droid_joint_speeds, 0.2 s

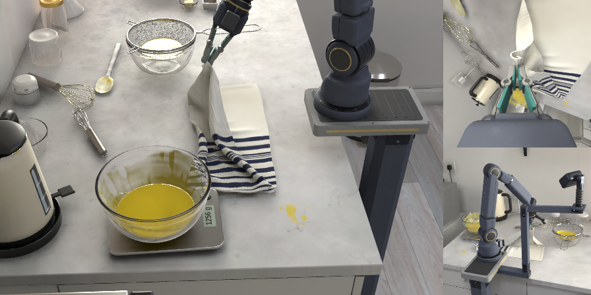R joints 41 4 -1 136 50 39 14, 413 -129 148, 48 22 -85, -88 16 -45, 3. Camera 441 1156 879, -4 -79 -62, -100 4 0

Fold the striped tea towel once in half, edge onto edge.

[0.23, -0.14, -0.22, 0.14, -0.16, 0.31, -0.40, 1.00]
